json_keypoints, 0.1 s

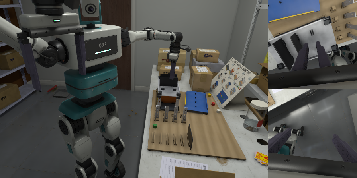R 370 -347 489, 0 0 -100, 0 -100 0, 128. L 300 454 227, 0 0 -100, 34 -94 0, 24. Base. Camera 833 -583 684, -58 69 -44, 77 64 1
{"right": {"points": [370.3, -347.2, 608.6, 370.5, -273.3, 488.5, 370.4, -421.3, 488.6]}, "left": {"points": [299.6, 454.4, 347.1, 307.1, 433.4, 227.2, 292.1, 474.6, 227.1]}, "base": [0.0, 0.0, 0.000]}

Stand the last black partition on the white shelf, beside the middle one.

{"right": {"points": [370.7, -347.5, 608.4, 370.8, -273.5, 488.4, 370.7, -421.5, 488.4]}, "left": {"points": [345.8, 410.2, 333.1, 348.6, 388.2, 213.2, 342.8, 431.6, 213.1]}}
